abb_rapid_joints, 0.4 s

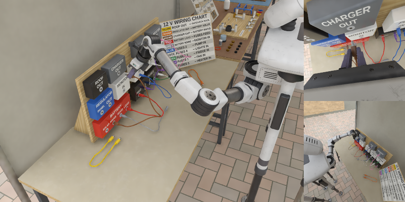R joints -71 101 66 96 95 86 154, 806 199 324, 52 8 -85, 1 -100 -8, 16. Torso joints 657. Base. Camera 145 1166 1051, 39 -69 -61, -88 -46 -4
MoveAbsJ [-70.5,101.2,66.3,95.7,94.7,86.4,153.6], vmax, fine, tool0;
g_MoveTo 15.6;
Set_torso [657.2];
Set_base [0.0,0.0,0.0];

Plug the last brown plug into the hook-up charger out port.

MoveAbsJ [-68.9,101.7,67.0,93.6,94.8,86.5,154.2], vmax, fine, tool0;
g_MoveTo 0.0;
